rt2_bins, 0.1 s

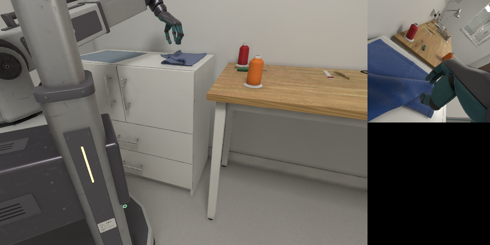R 414 -628 897, -2 0 -100, -75 -66 2, 34, tips 15 23 122, 21 73 123, 4 72 123, -13 73 119, -28 74 108. Camera -556 -218 1013, 79 -37 -49, -43 -90 -1

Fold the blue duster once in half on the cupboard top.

0 147 129 127 128 129 134 161 128 128 128 128 128 128 128 128 128 128 128 128 128 128 128
